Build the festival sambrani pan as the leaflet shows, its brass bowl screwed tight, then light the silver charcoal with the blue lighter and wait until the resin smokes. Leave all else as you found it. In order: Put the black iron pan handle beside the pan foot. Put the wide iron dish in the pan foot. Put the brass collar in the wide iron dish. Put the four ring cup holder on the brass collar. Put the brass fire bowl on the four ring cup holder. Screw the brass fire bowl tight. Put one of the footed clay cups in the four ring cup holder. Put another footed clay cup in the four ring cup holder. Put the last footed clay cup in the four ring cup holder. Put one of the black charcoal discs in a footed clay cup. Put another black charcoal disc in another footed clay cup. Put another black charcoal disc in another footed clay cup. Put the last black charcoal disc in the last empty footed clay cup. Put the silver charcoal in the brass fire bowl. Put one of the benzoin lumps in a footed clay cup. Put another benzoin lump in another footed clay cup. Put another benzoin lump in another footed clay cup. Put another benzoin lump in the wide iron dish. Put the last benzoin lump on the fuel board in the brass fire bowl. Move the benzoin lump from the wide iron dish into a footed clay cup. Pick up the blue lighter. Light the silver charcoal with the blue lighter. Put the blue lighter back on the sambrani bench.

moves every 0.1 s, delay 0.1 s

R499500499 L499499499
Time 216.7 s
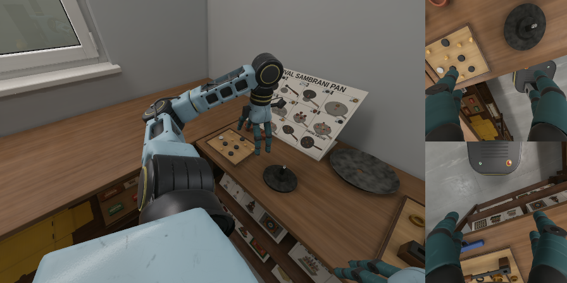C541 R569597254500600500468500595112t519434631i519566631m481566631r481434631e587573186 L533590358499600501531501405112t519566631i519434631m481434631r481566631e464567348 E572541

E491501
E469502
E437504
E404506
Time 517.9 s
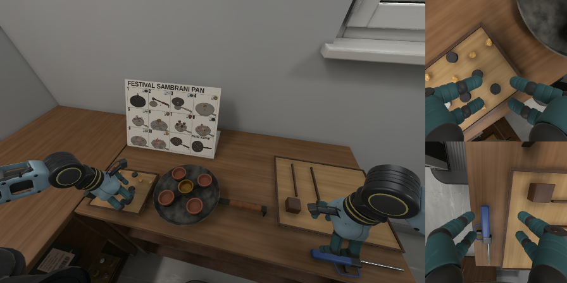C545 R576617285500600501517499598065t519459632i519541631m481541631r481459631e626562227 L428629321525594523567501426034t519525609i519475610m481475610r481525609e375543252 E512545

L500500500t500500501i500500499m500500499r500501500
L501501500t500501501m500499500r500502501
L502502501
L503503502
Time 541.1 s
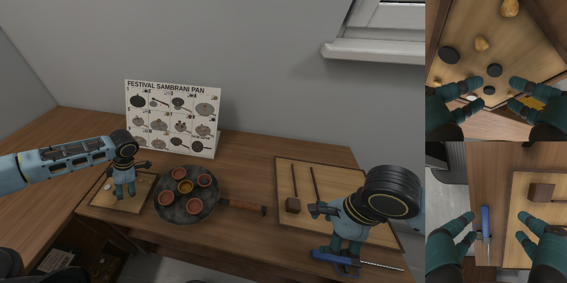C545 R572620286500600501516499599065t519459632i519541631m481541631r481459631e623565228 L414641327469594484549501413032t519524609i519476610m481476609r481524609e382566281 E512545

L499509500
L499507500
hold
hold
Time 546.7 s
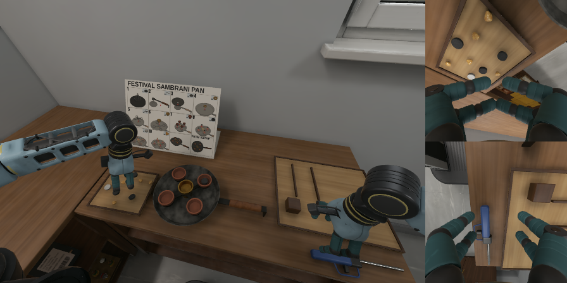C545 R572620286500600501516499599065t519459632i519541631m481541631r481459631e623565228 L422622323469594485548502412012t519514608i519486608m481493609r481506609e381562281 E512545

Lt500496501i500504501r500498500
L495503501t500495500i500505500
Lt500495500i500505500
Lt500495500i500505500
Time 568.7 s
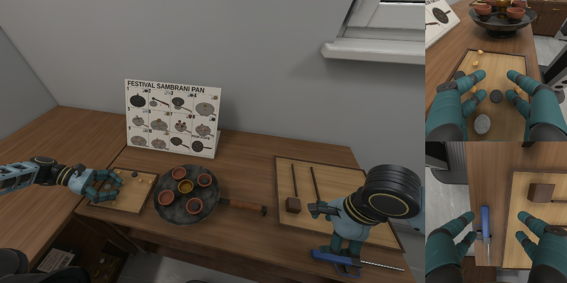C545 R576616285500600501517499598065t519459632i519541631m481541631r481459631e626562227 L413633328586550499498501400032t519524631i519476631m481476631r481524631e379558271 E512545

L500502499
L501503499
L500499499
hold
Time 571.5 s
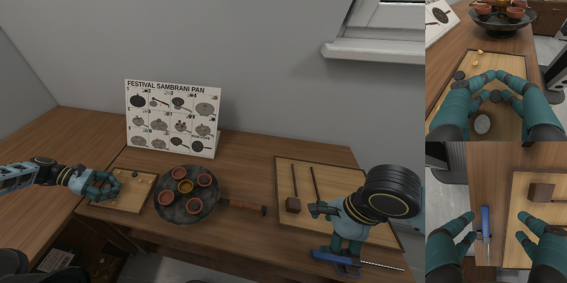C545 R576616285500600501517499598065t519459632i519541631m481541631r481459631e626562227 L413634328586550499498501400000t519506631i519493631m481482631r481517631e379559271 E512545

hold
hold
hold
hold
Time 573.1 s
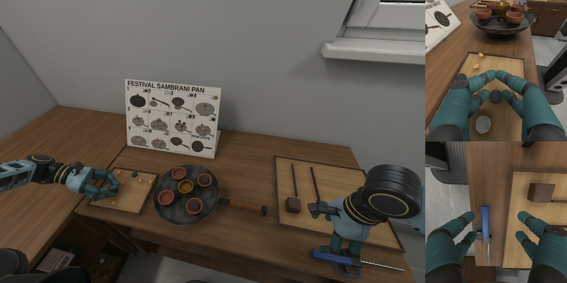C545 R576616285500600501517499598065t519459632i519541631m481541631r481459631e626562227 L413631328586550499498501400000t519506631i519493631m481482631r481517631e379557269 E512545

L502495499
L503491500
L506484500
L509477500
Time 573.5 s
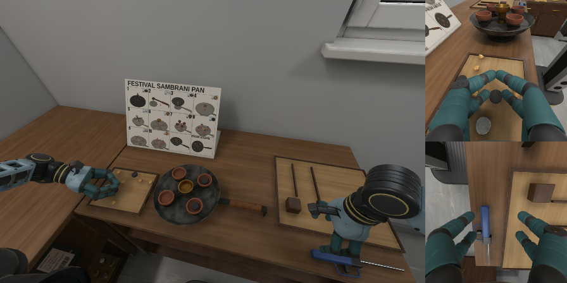C545 R576616285500600501517499598065t519459632i519541631m481541631r481459631e626562227 L414629328586550499498501400000t519506631i519493631m481482631r481517631e378556268 E512545

L512469500500501500500
L515463501
L520461502500502500500
L526463503
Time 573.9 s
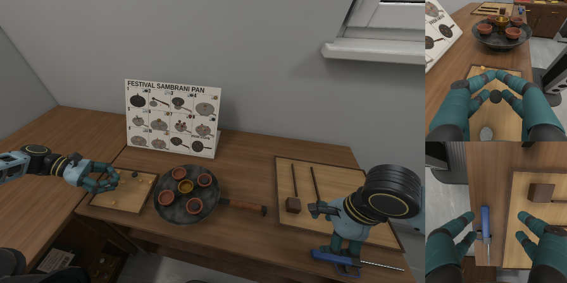C545 R576616285500600501517499598065t519459632i519541631m481541631r481459631e626562227 L417619329586551498497501400000t519506631i519493631m481482631r481517631e377553265 E512545

L534469504500502499500
L540475505500503499500
L544482505500503499500
L546486505500503499500
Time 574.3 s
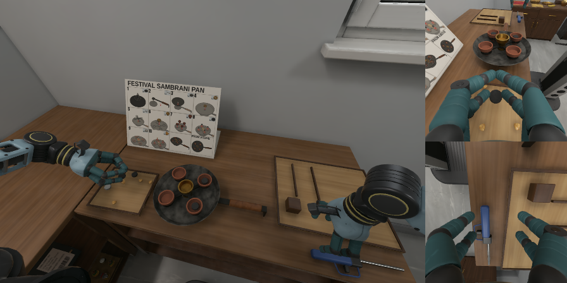C545 R576616285500600501517499598065t519459632i519541631m481541631r481459631e626562227 L428610330586551496495500400000t519506631i519493631m481482631r481517631e376550263 E512545

L546489505
L547491505500502500500
L547495505501502500500
L547498506501502500500
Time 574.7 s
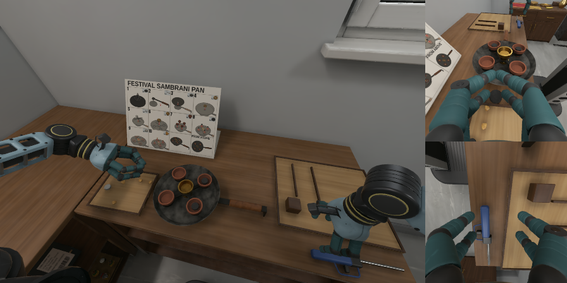C545 R576616285500600501517499598065t519459632i519541631m481541631r481459631e626562227 L444606332586551493492500400000t519506631i519493631m481482631r481517631e377552266 E512545

L547500506500502500500
L547501506500502500500
L546501506500502499500
L544502506
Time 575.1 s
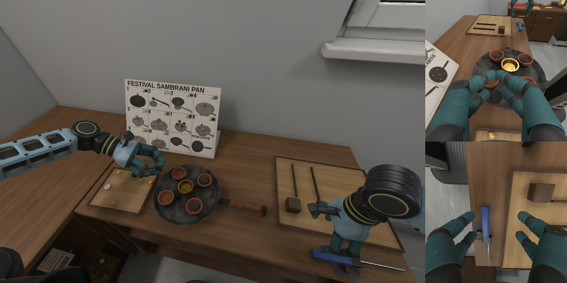C545 R576616285500600501517499598065t519459632i519541631m481541631r481459631e626562227 L459607334586551491489500401000t519506631i519493631m481482631r481517631e380555273 E512545

L537506505501501500500
L529510503501501500500
L518515501
L509517500
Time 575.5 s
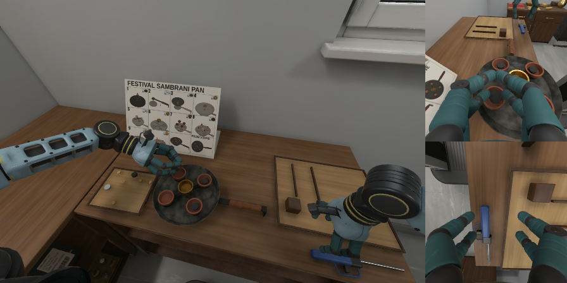C545 R576616285500600501517499598065t519459632i519541631m481541631r481459631e626562227 L472610336586550489487501401000t519506631i519493631m481482631r481517631e384560280 E512545

L503515499
L500510499
L500506499
hold
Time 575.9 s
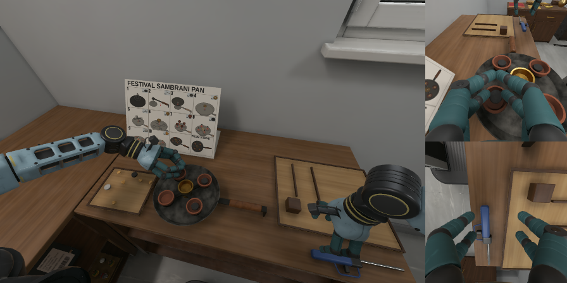C545 R576616285500600501517499598065t519459632i519541631m481541631r481459631e626562227 L472614336586550489487501401000t519506631i519493631m481482631r481517631e385562281 E512545

hold
hold
hold
Lt500499499i500503498m500505498r500495498
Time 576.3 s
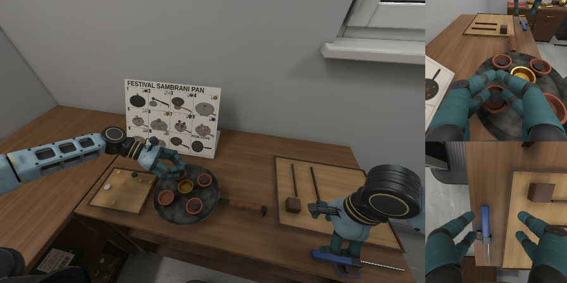C545 R576616285500600501517499598065t519459632i519541631m481541631r481459631e626562227 L472614336586550490487501401000t519506631i519493631m481482631r481517631e385562281 E512545

Lt500506500i500495500m500501499r500499499
Lt500514501i500487501m500497500r500504500
Lt500515501i500485501m500495500r500506500
Lr500506500
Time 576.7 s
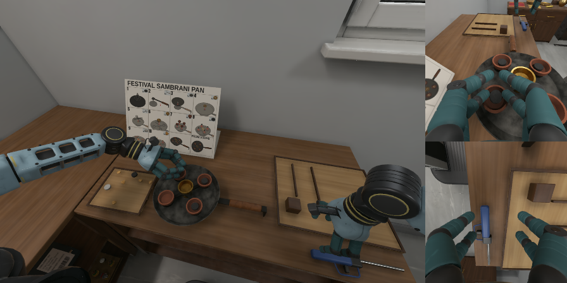C545 R576616285500600501517499598065t519459632i519541631m481541631r481459631e626562227 L472614336586550490487501401018t519517631i519484631m481480631r481520631e385562281 E512545

Lr500503500
hold
hold
hold
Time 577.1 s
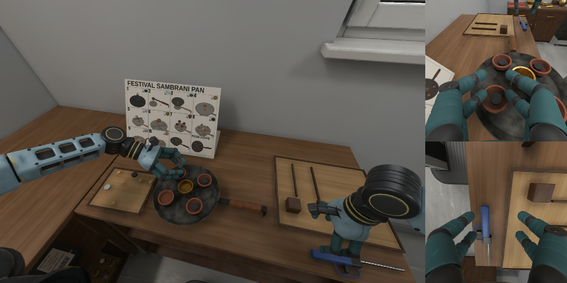C545 R576616285500600501517499598065t519459632i519541631m481541631r481459631e626562227 L472614336586550490487501401028t519522631i519478632m481477631r481523631e385562281 E512545

hold
L500495499
L500488499
L496483500500498500500
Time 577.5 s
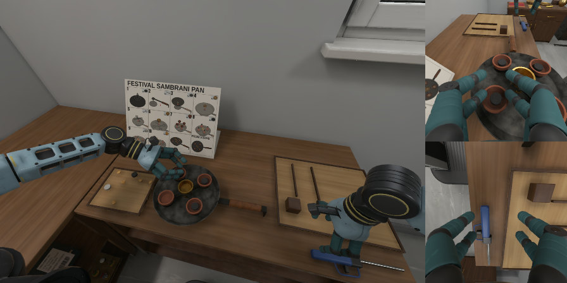C545 R576616285500600501517499598065t519459632i519541631m481541631r481459631e626562227 L472613336586550490487501401028t519522631i519478632m481477631r481523631e385562281 E512545

L490482501500493500500
L482485503500488501500
L475490504500484501500
L469495505500481501500
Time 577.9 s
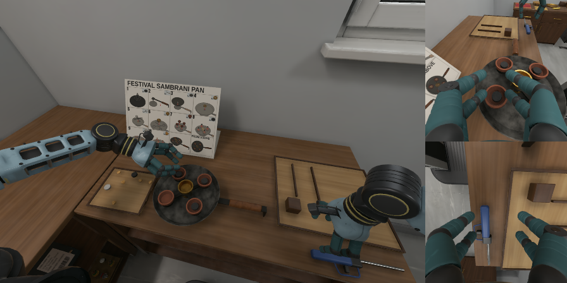C545 R576616285500600501517499598065t519459632i519541631m481541631r481459631e626562227 L469608337586551497496501400028t519522631i519478632m481477631r481523631e382559278 E512545

L467497505499479501500
L466498505499478501500
L467498505500478501500
L467499505500478501500
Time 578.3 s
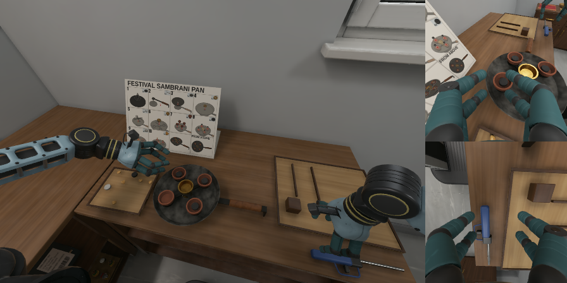C545 R576616285500600501517499598065t519459632i519541631m481541631r481459631e626562227 L458607339584552517520500402028t519522631i519478632m481477631r481523631e378553268 E512545

L468501505500478501500
L469503505500478502500
L469505505499478502500
L470508504499478501500
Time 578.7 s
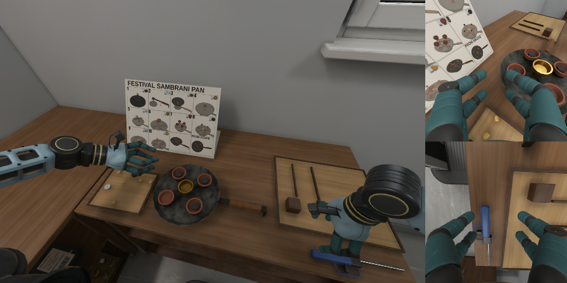C545 R576616285500600501517499598065t519459632i519541631m481541631r481459631e626562227 L446608342575554539546501411029t519522631i519478632m481477631r481523631e376546258 E512545

L470510505499478501500e498494483
L471510505499478501500e499498485
L472510505499478502500e499499486
L473511505499478502500
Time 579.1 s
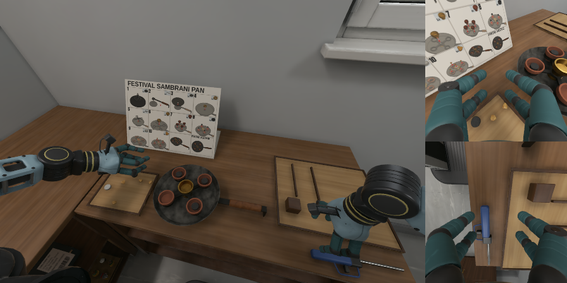C545 R576617285500600501517499598065t519459632i519541631m481541631r481459631e626562227 L436612345562555556567500426029t519522631i519478632m481477631r481523631e375545253 E512545

L475511504500478501500
L477516504500481501500
L479525503500487501500
L481531503
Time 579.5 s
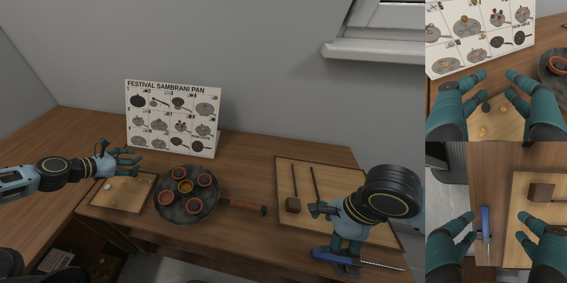C545 R576616285500600501517499598065t519459632i519541631m481541631r481459631e626562227 L428616347549556567580500440029t519522631i519478632m481477631r481523631e375544251 E512545

Re500500500 L486533502e499531498
L490529500
L495522500
L497514499
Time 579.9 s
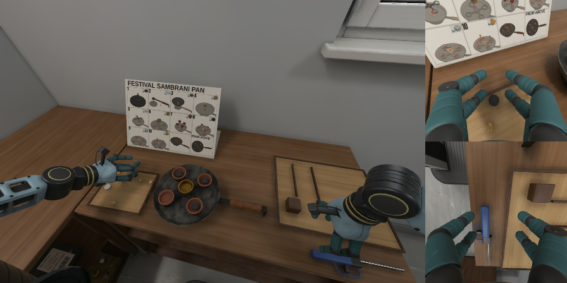C545 R576616285500600501517499598065t519459632i519541631m481541631r481459631e626562227 L424626348546556569583501444029t519522631i519478632m481477631r481523631e375552250 E512545

hold
hold
L500501499
hold
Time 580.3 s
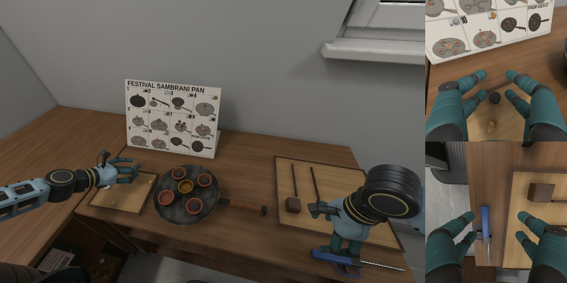C545 R576617285500600501517499598065t519459632i519541631m481541631r481459631e626562227 L423629348546556568582501443029t519522631i519478632m481477631r481523631e375555250 E512545

hold
L500501499
L500503499
L500506500
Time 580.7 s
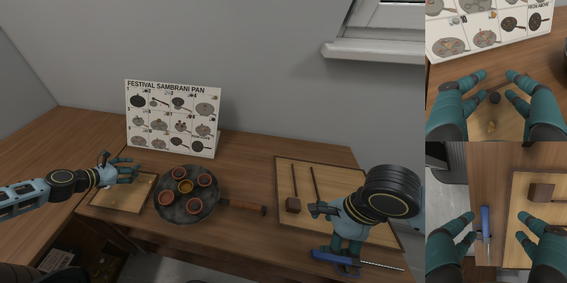C545 R576616285500600501517499598065t519459632i519541631m481541631r481459631e626562227 L423629348546556568582501443029t519522631i519478632m481477631r481523631e375556251 E512545

L500508500
L500508501
L500507500
L500506500
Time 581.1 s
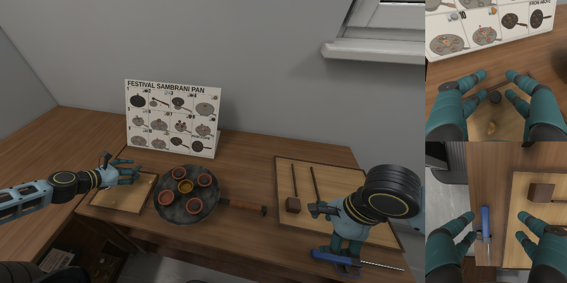C545 R576616285500600501517499598065t519459632i519541631m481541631r481459631e626562227 L423632348546556568582501443029t519522631i519478632m481477631r481523631e375558251 E512545

hold
L500502499
hold
hold
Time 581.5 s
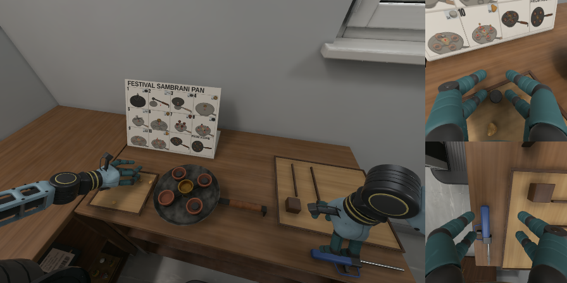C545 R576617285500600501517499598065t519459632i519541631m481541631r481459631e626562227 L423633348546556569582501443029t519522631i519478632m481477631r481523631e375559252 E512545

hold
hold
L500502499
L500503499
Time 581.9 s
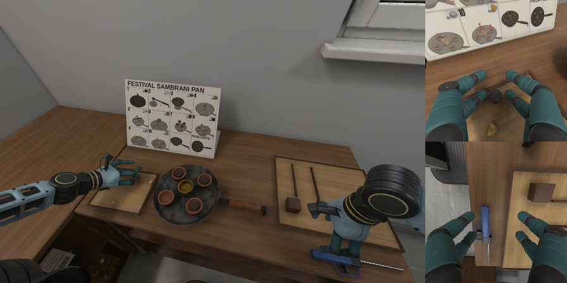C545 R576617286500600501517499598065t519459632i519541631m481541631r481459631e626562227 L423633348546556569582501443029t519522631i519478632m481477631r481523631e375559252 E512545

L500500499500500500500m500501501
hold
hold
hold
